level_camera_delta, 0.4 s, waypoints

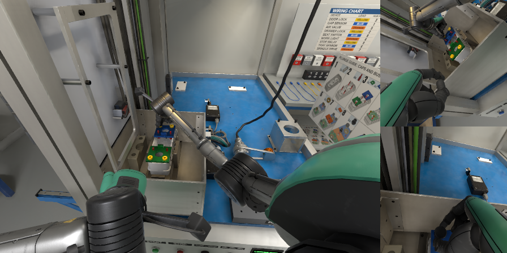R -125 460 637, -35 92 15, 40 0 92, 8, tips 16 30 124, 15 63 125, 7 44 73, -10 40 65, -21 39 59. L -128 365 198, -35 93 7, 4 9 -100, 0, tips 33 -78 95, 29 -110 121, 5 -40 64, -10 -37 59, -22 -38 54. Base. Head -36 36. Camera 1437, 1 60 80, 100 -2 0

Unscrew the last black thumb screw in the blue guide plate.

R498500502499426474492t501516495i503484494m500500496r500500496l501501496 L500500500500500500500t500500500i501501500m500500500r500500501l500500500 B500500500
